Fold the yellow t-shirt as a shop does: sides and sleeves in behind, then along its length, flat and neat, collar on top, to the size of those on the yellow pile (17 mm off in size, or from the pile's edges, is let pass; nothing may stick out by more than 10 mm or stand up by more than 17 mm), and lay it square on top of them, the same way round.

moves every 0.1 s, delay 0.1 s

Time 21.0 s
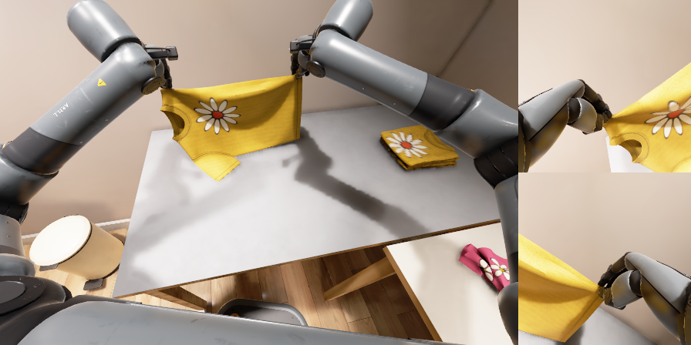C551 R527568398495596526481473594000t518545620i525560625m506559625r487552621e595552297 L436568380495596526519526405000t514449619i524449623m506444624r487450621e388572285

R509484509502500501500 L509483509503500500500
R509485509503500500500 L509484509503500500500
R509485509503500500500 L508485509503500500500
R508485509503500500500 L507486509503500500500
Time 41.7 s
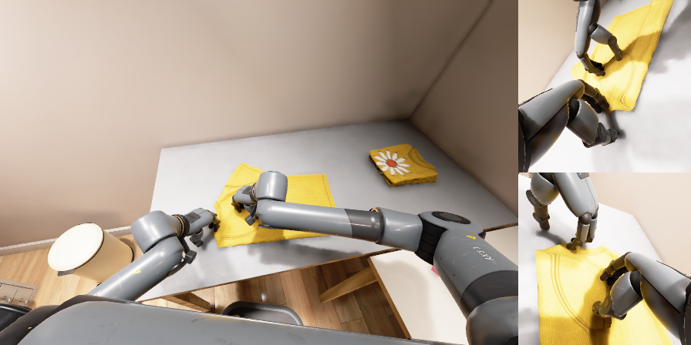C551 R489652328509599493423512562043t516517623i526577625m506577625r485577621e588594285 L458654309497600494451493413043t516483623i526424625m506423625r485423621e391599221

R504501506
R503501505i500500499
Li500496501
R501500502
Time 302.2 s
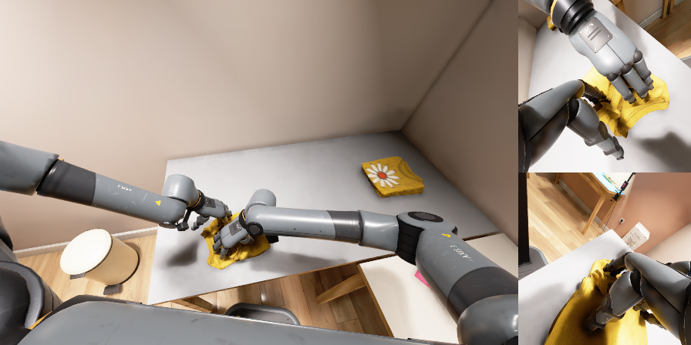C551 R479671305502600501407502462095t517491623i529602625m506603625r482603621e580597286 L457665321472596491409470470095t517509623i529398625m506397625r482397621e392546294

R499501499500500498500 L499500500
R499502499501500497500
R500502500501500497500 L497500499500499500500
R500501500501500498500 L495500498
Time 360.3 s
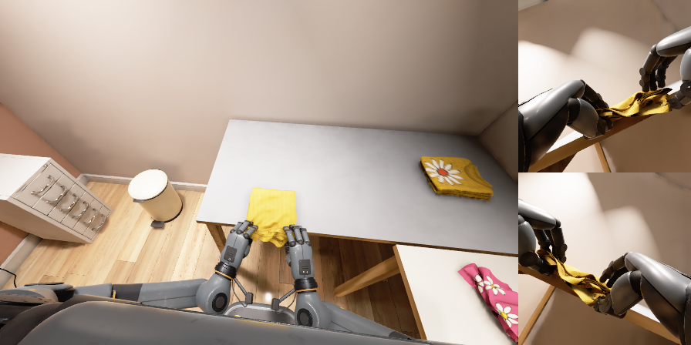C551 R522661311481553583508417555035t517521623i526573625m506573624r485573621e599612227 L495661314541553574492583445004t517464622i524444625m506442625r487449621e400609255

hold
R500500501t500497500i500503500m500503500r500503500
R500500502t500497500
R500501504
R501501506
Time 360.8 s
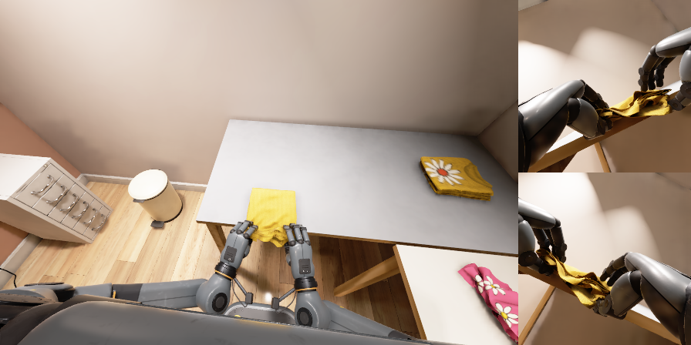C551 R522661311481553583508417555041t517518623i526576625m506576624r485576621e599612227 L495661314541553574492583445004t517464622i524444625m506442625r487449621e400609255

R501500506
R500500506
R500500505i500499500m500499500r500499500
R500500504
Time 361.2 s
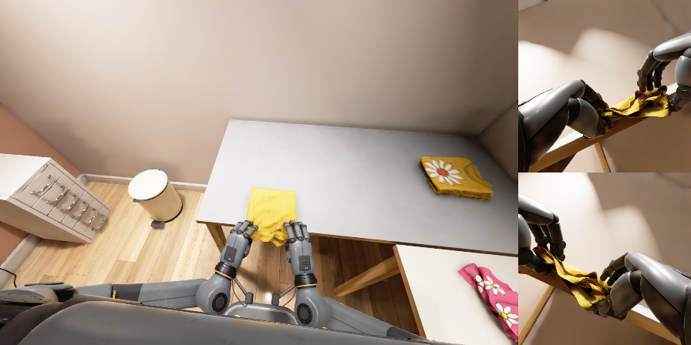C551 R522661314481553583508417555043t517517623i526577625m506577624r485577621e598612228 L495661314541553574492583445004t517464622i524444625m506442625r487449621e400609255

R500500503t500501500
hold
hold
Rt500502500i500498500m500498500r500498500
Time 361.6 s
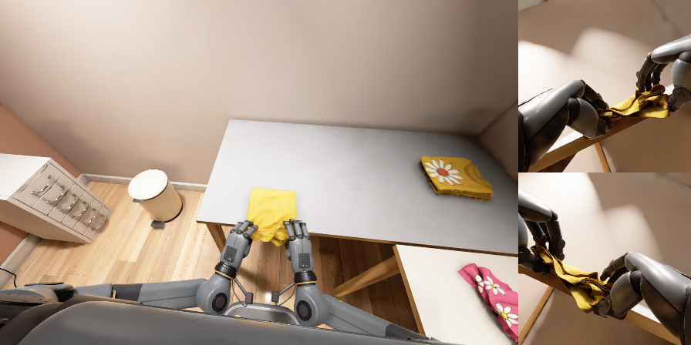C551 R522661315481553583508417555041t517518623i526576625m506576624r485576621e598612229 L495661314541553574492583445004t517464622i524444625m506442625r487449621e400609255

Rt501505500i500497500m500499500r500494500
Rt501511498i500494499m500497499
Rt501516497i499491499m500495499r500495500
Rm500495499r500497500
Rt501509498i500494499m500495499r500497500
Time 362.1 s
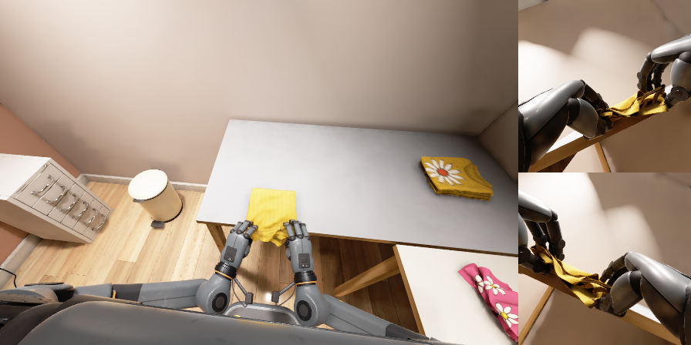C551 R522661315481553583508417555023t518530621i525568624m506572624r485570621e598612229 L495661314541553574492583445004t517464622i524444625m506442625r487449621e400609255

Rt500506499i500495499m500495500r500496500
Ri500496499r500496500
Rt500503500i500496500m500497500r500496500
Rt500504500i500496500m500497500r500497500
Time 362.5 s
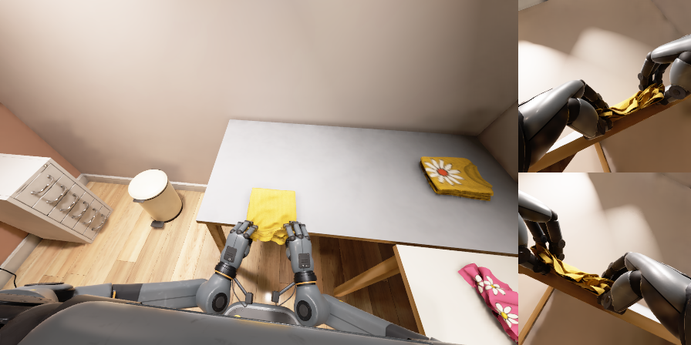C551 R522661315481553583508417555012t518537620i525563623m506566624r486565621e598612229 L495661314541553574492583445004t517464622i524444625m506442625r487449621e400609255

Rt500504499i500496499m500497499r500497500
Rt500505499i500495499m500496500r500497500
Rt501505499i500494499r500497500
Rm500497500
Rt501506498i499493498m500497499r500498500
Rm500497499r500497500
Ri499493498
hold
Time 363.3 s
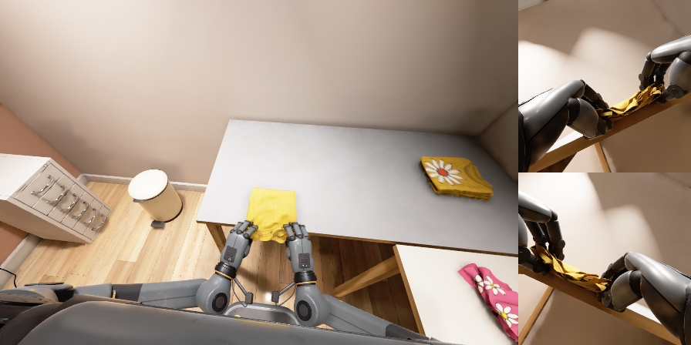C551 R522661315481553583508417555005t518540621i525562624m506561623r486559621e598612229 L495661314541553574492583445004t517464622i524444625m506442625r487449621e400609255

Rt500506498m500498500
hold
Rt501507498i499492498
Rt501507498m500497499
Rr500499500
Rt501508498i499492497
Rm500497499
Ri499491497
Rr500499500
Rm500496499
Rt501508497
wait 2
R501497500499500500500 L500498500
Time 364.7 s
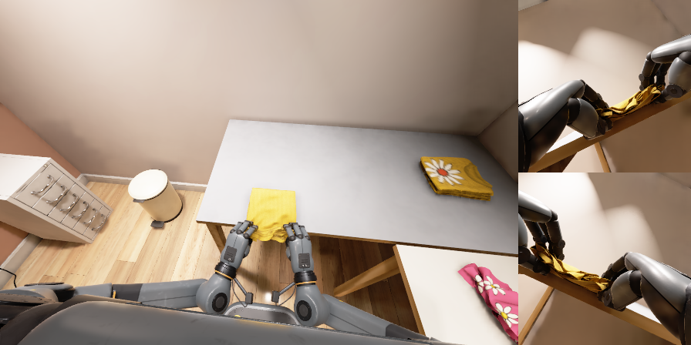C551 R522661315481553583508417555004t518540621i525562624m506560624r487556621e598612229 L495661314541553574492583445004t517464622i524444625m506442625r487449621e400609255

R501494500 L500494500499500500500
R500491500499500500500 L500492500498500500500
R500491501498500501500 L500491500498500500500
R500490501498500501500 L500489501498500500500
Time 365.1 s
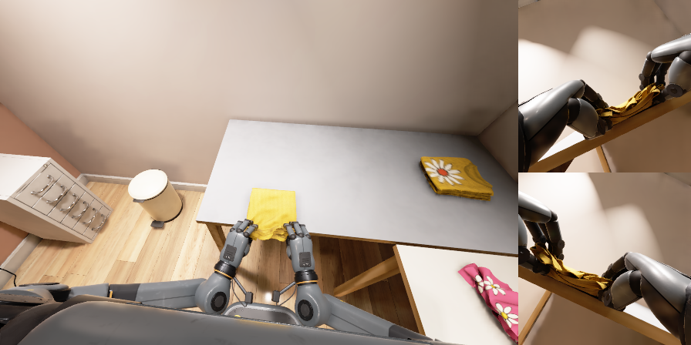C551 R522659315481554582508418556004t518540621i525561624m506560624r487556621e599611228 L495658314541554573492582443004t517464622i524444625m506443625r487450621e398608255

R500489501498500500500 L500488501498500501500
R500488501497500500500 L500487502497500501500
R500488501496500501500 L500486502497500500500
R501487502496500501500 L501485502496500500500
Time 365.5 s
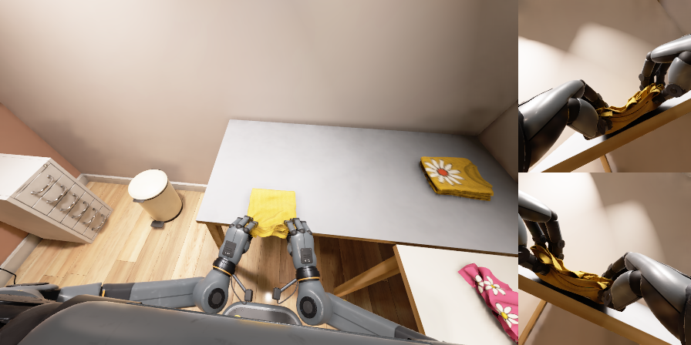C551 R522654315481558579508420560004t518540621i525561624m506559624r487556621e602610227 L495653314541557571492580440004t517464622i524444625m506443625r487450621e396605254

R501485503496500501500 L501485503495500501500
R500485504495500501500 L501484504495500501500
R500485504494500501500 L500483504494500501500
R500485504494500501500 L500483504494500501500e493491503
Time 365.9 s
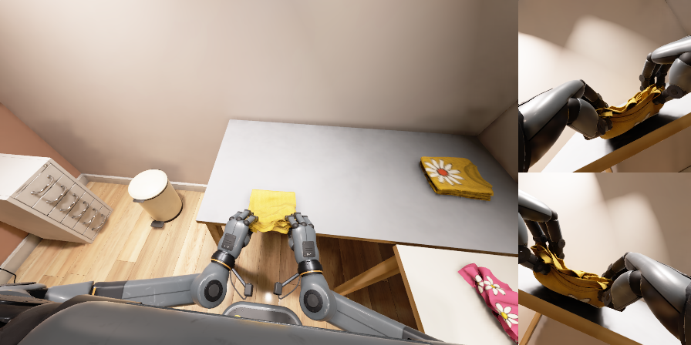C551 R523648317480563575510425566004t517540621i525561624m506559624r487556621e604608225 L495647316540563567491575435004t517464622i524444625m506443625r487450621e393603254

R501485504494500501500 L500484504494500501500
R501485505494500501500 L501484505494500500500
R501485505494500501500 L501484506494500501500
R500485506494500501500t501509497r500499500 L501483507494500501500t502486496
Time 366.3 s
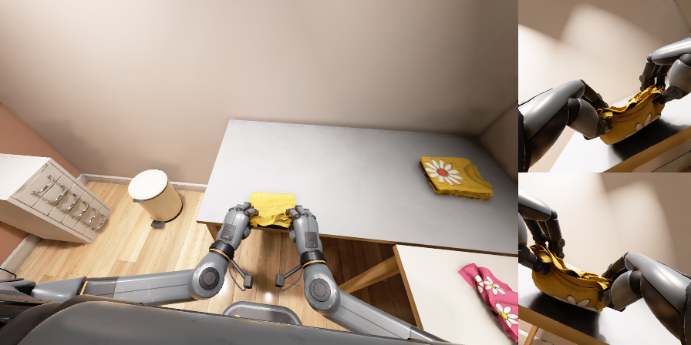C551 R523642318478569569511432572004t517540621i525561624m506559624r487556621e605606224 L495640318539570560490568428004t517464623i524444625m506443625r487450621e390599255

R500486507493500500500 L501484508493500501500
R501485508493501501500 L501484509493500501500
R501486507493501501500 L502484509493500501500
R501491504 L501490505r500501500
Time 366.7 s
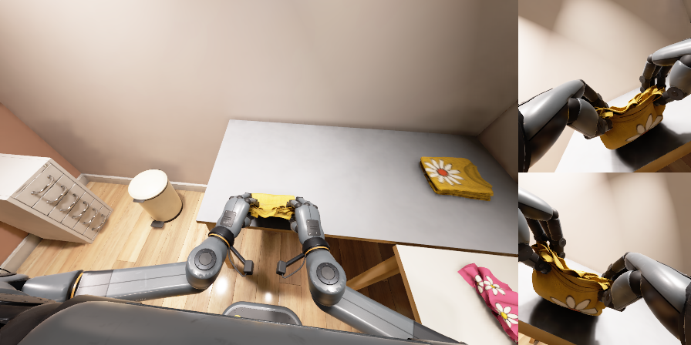C551 R523636321478576561512440579004t517539622i525560624m506559624r487555621e606606224 L496633321538576552489560421004t517464623i524444625m506443625r487450621e389597256

R501497502499500500500
R500500500 Lm500506498
Ri499491498
hold
Lt502485495i499511496
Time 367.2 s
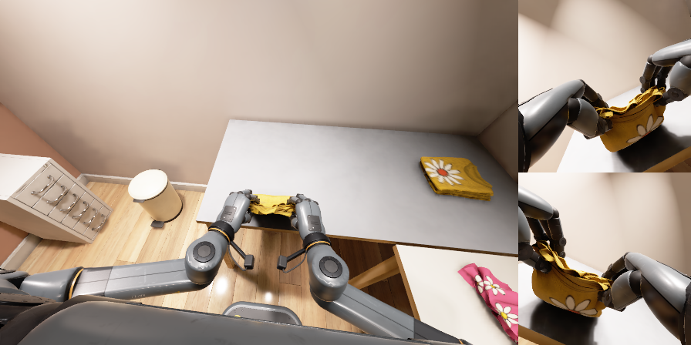C551 R523635322478577559512442580004t517539622i525560624m506559624r487555621e606606225 L496632322538577551489558420004t517464623i524445625m506444625r487451621e388596257

Rt501510497m500496499r500499500
hold
Ri499491497
R500498501499500500500t501512496m500496499 L500498501499500500500
R501493505497500500500r500499500 L501492505496500501500
R501488509494500501500 L501487510494500501500
R501485510493500501500e503498514 L502484512494500501500
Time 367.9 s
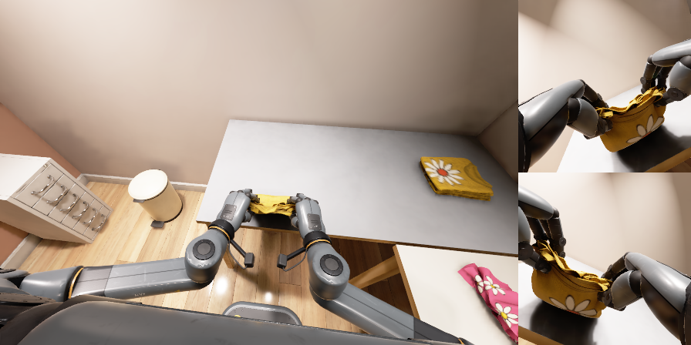C551 R523634323478578558512443581004t517539622i525559625m506558625r487554621e606606226 L496630323538579549488556418004t517464623i524445625m506444625r487451621e388596258

R501485510493500501500i499490497m500496498e504498516 L501484512494500501500
R502486510494500501500e503498516 L501484511493500501500
R502486510494500501500 L502485511493500501500
R501485511494500501500 L502485511494500501500e501490518
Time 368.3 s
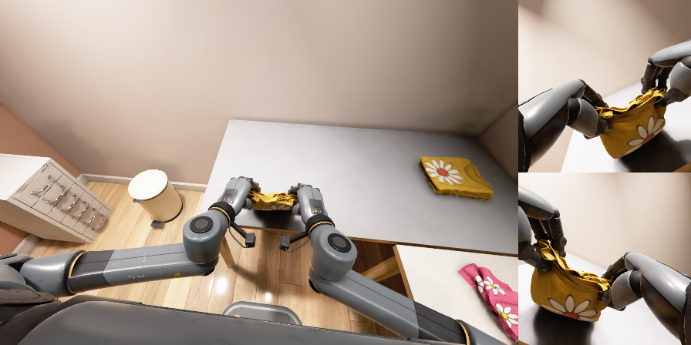C551 R524627327476583550513452587004t517538622i525559625m506558624r487553621e607605232 L496624328537584541488548413004t517465623i524445625m506444625r487451621e388594264

R501486511493500501500 L502485511494500501500
R501486511493500501500m500496499 L501485512494500501500
R501486510494500501500r500499500 L501486512494500501500
R501486510494500501500 L501485512494500501500
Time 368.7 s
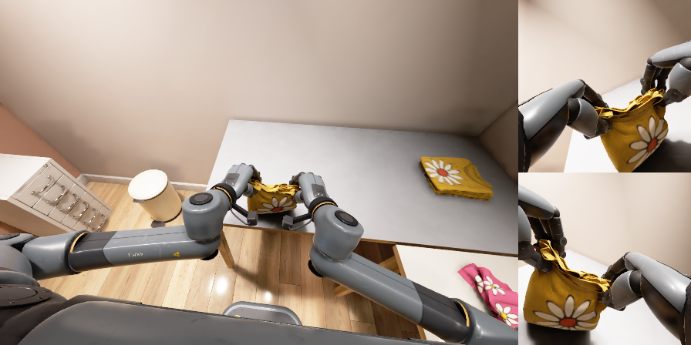C551 R524622331475588541513461591004t517538623i525559625m506558624r487553621e607604239 L497618333536588533487539409004t517465623i524445625m506444625r487451621e389590271

R502487511494500500500t502513495m500495498 L502486512494500501500
R501487511494500500500 L502487512494500501500
R501487511494500501500 L502486512493500501500
R501487511493500501500 L501486512493500501500
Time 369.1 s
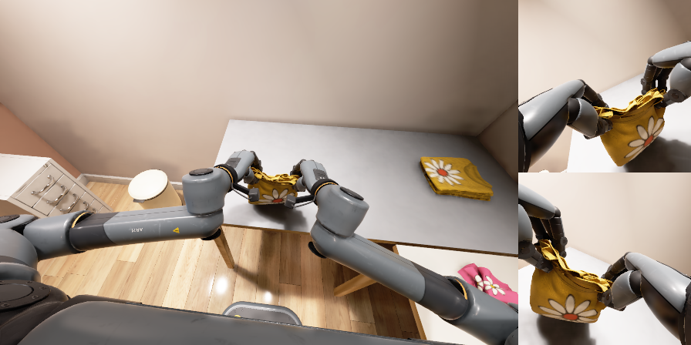C551 R525616336474591533513470594003t517538623i525558625m506557624r487552621e607603247 L497613338535591524486530406004t517465623i524445625m506444625r487451621e390586278

R501487511493500501500 L501486512494500501500
R502488511494500501500 L501488512494500501500
R502489510495500501500 L501489511495500501500
R501493506 L501493506497500501500
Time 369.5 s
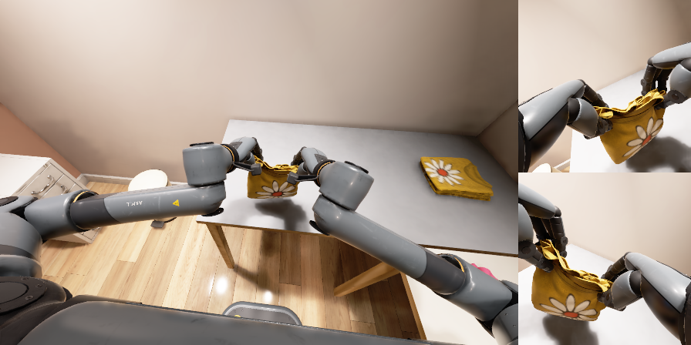C551 R525611340472593524514479597003t517538623i525558625m506557624r487552621e606600255 L498607343533593515486521403003t517465623i524446625m506444625r487451621e392582285

R500497502499500500500
hold
hold
hold
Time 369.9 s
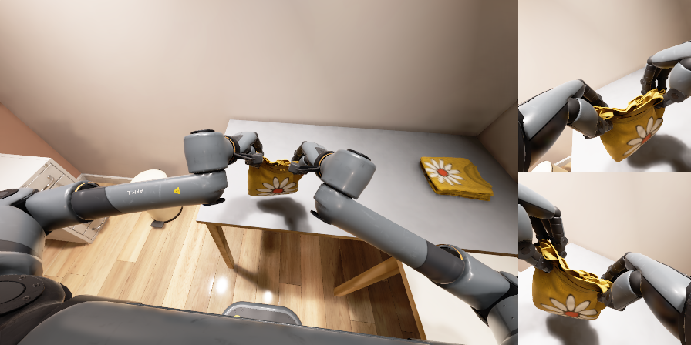C551 R525610342472594521514482597003t517538623i525558625m506557624r487552621e606600258 L498606344532594512486518403003t517465623i524446625m506444625r487451621e393580287

hold
hold
hold
hold
B500500499
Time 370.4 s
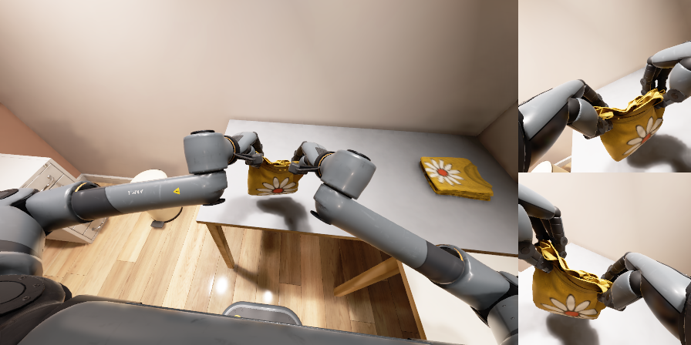C551 R525610342472594521514482597003t517538623i525558625m506557624r487552621e606600258 L498606344533594513486518403003t517465623i524446625m506444625r487451621e393580287

B503500494
B507500486
B511500476
B514500467
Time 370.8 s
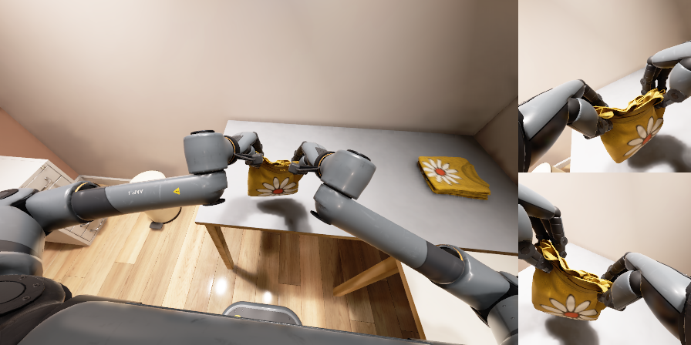C551 R525609342472594521514482597003t517538623i525558625m506557624r487552621e606600258 L498605345533594513486518403003t517465623i524446625m506444625r487451621e393580287

L502500501 B519499459
R502500500 B522499452
B526499445
B529498439
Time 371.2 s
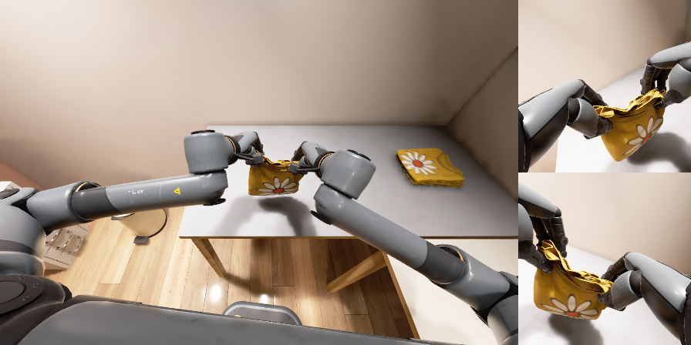C551 R526609342472594521514482597003t516538623i525558625m506557624r487552621e606600258 L498605344533594513486518403003t517465623i524446625m506444625r487451621e393580287

R501500500500501500500 L501500501 B532498432
B534498428
B536497425
B538497420
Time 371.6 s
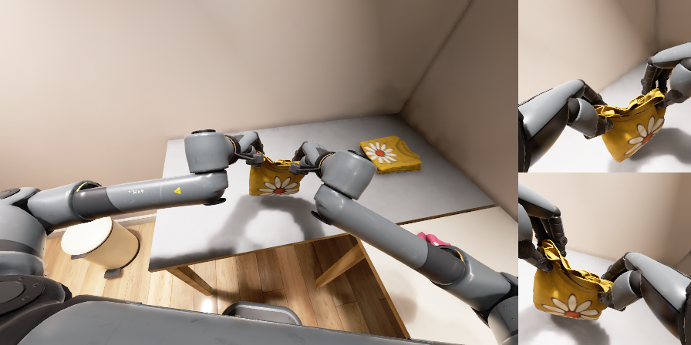C551 R526610342472594522515482597003t516538623i525558625m506557624r487552621e606600257 L499606344533594513486518403003t517465623i524446625m506445625r487451621e394580287

B539497418
B540496417
L501500500 B540496416
B540496418
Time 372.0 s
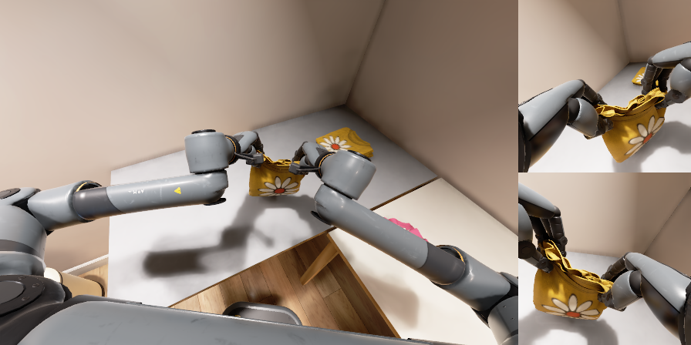C551 R526610342472594521515482597003t516538622i525558625m506557624r487552621e606600257 L499606344533594512486518403003t517465623i524446625m506445625r487451621e394580287

B539496421
B538496422
B537497425
B535497430
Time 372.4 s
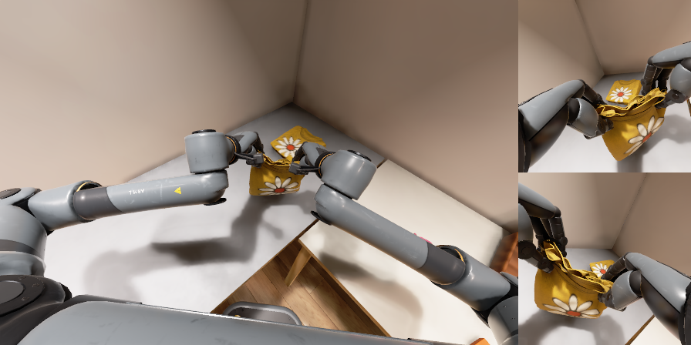C551 R526610342472594521515482597003t515538622i524558625m506557624r487552621e606600257 L499606344533594512486518403003t518465623i524446625m506445625r487451621e394580287

B533497433
B530497438
B527498446
B524498454
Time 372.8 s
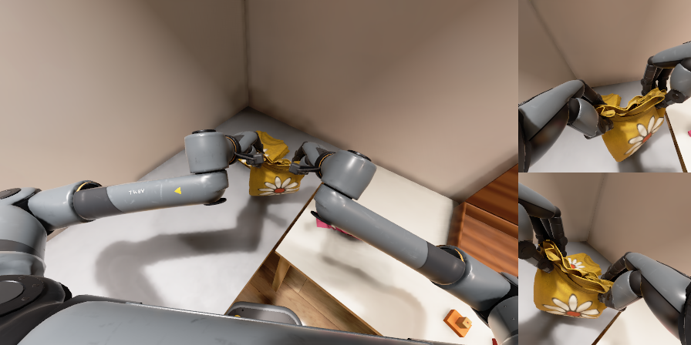C551 R526610342472594521515482597003t515538622i524558625m506557625r487552621e606600257 L499606344532594512486518403003t518465623i524446625m506445625r487451621e394580287

R499499499 L498499498 B520498459
B517498465
R499500499 B513499474
B509499482
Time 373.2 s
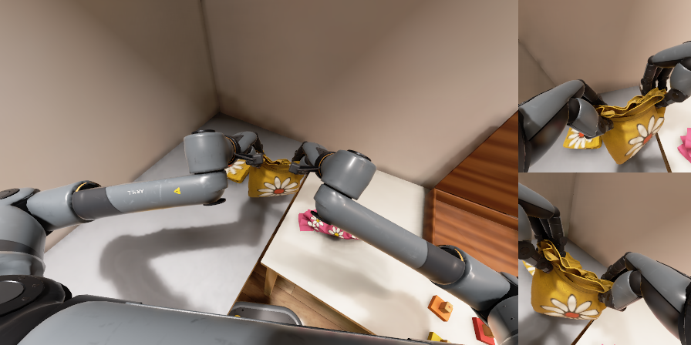C551 R526610342472594521515482597003t515538622i524558625m506557625r487552621e606600257 L498606344532594512486518403003t518465624i524446625m506445625r487451621e393580287

R498499499 L499499499 B504499490
L498499499
hold
hold
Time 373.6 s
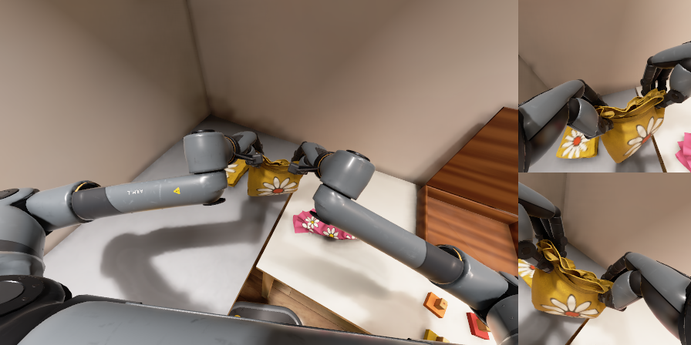C551 R525610342472594521515482597003t515538622i524558625m506557625r487552621e605600258 L498606344532594512486518403003t518465624i524446625m506445625r487451621e393580286

hold
hold
hold
hold
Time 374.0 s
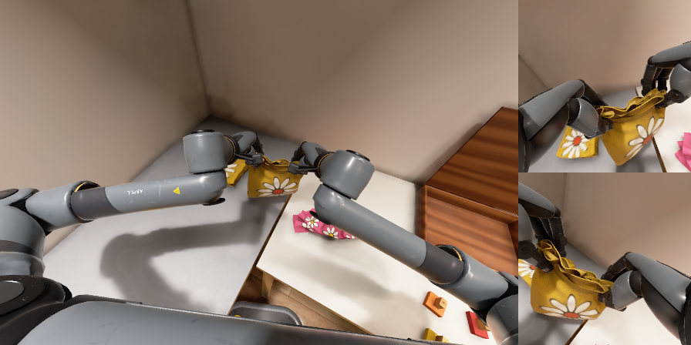C551 R525610342472594521515482597003t515538622i524558625m506557625r487552621e605600258 L498606344532594513486518403003t518465624i524446625m506445625r487451621e393580287

hold
B500500500
hold
hold
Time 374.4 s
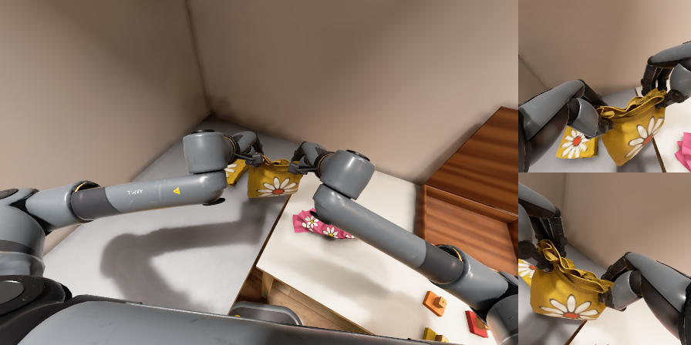C551 R525610342472594522515482597003t515538622i524558625m506557625r487552621e605600258 L498606344533594513486518403003t518465624i524446625m506445625r487451621e393580287

hold
hold
hold
hold
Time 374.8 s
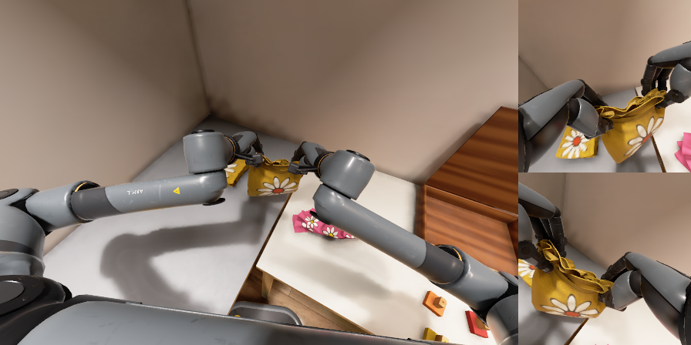C551 R525610342472594521515482597003t515538622i524558625m506557625r487552621e605600258 L498606344533594513486518403003t518465624i524446625m506445625r487451621e393580287

hold
hold
hold
hold
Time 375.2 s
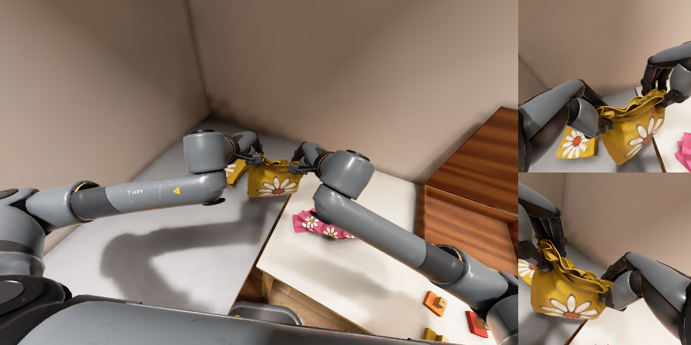C551 R525610342472594521515482597003t515538622i524558625m506557625r487552621e605600258 L498606344533594513486518403003t518465624i524446625m506445625r487451621e393580287

hold
hold
hold
hold
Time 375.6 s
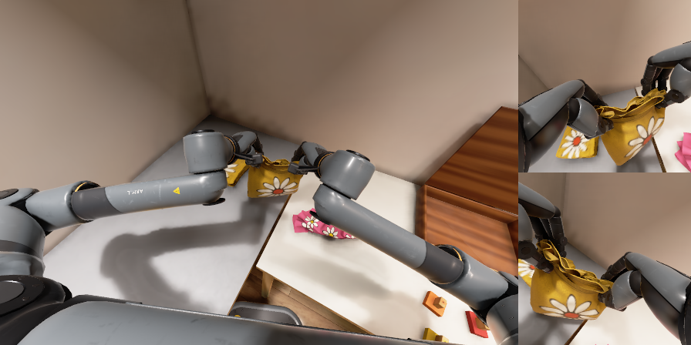C551 R525610342472594521515482597003t515538622i524558625m506557625r487552621e605600258 L498606344533594513486518403003t518465624i524446625m506445625r487451621e393580287

hold
hold
hold
hold
hold
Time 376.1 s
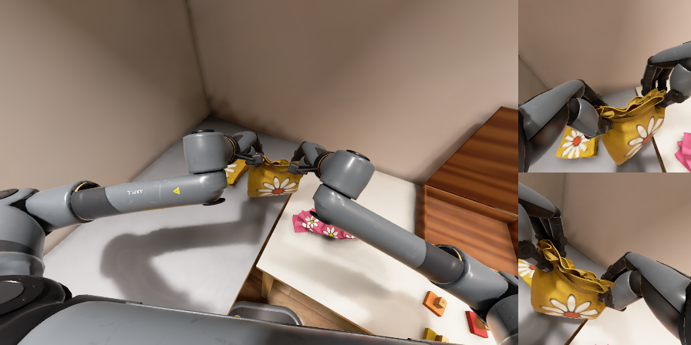C551 R525610342472594521515482597003t515538622i524558625m506557625r487552621e605600258 L498606344533594513486518403003t518465624i524446625m506445625r487451621e393580287

hold
R498498500 L498499501
R496497501500501500500 L495497502500501500500
R494497502 L493496502
R493497502499501500500 L493496503499501500500
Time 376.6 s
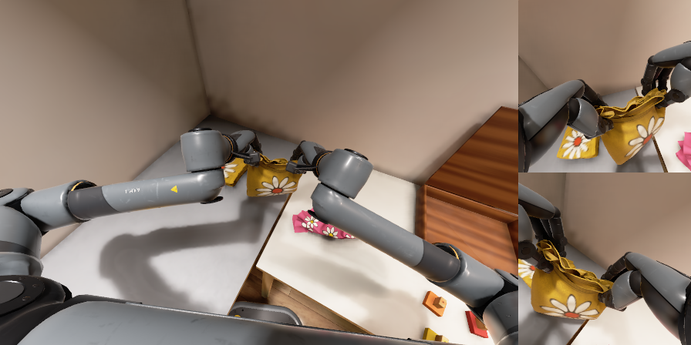C551 R524609342472594522515482597003t515538622i524558625m506557625r487552621e605600259 L497605345533594512485518403003t518465624i524446625m506445625r487451621e392579286

R492496502499501500500 L492496504499502500500
R491496503499502500500 L491496505
R489496504 L489496505500502500500
R487496504499502500500 L487496506499502500500
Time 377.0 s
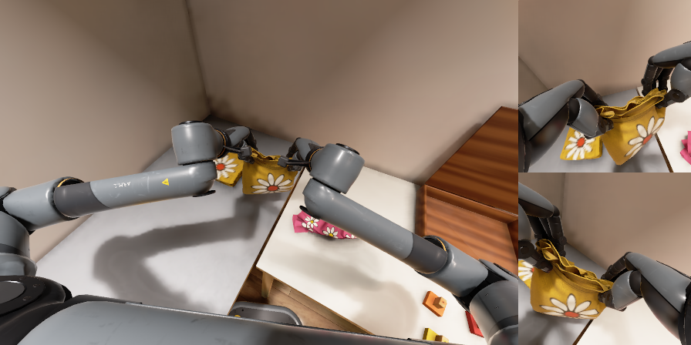C551 R520607343473594521517483597003t515538622i524558625m506557625r487552621e601601263 L493603347533594511483517403003t518465624i524446625m506445625r487451621e389576284

R484495505499503500500 L484495508499502500500
R481495506499503500500 L482495510499503500500
R478495508499503500500 L479495511499504500500
R477495509499504501500 L477495512499504500500
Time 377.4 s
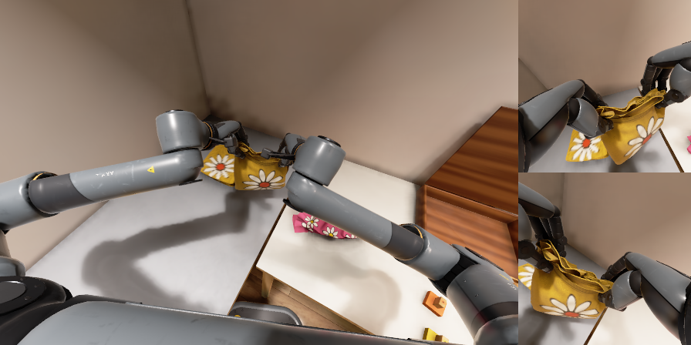C551 R513606346474594520521485597003t515538622i524558625m506557625r487552621e595602270 L486602350533594508479516404003t518465624i524446625m506445625r487451621e385571281

R475495509499504501500 L475494513499504501500
R474495509499504500500e475496523 L475494514498504501500e491474490
R472494509499504500500e473494523 L474493515498504500500
R472494510499505501500e471494521 L473494514499504500500
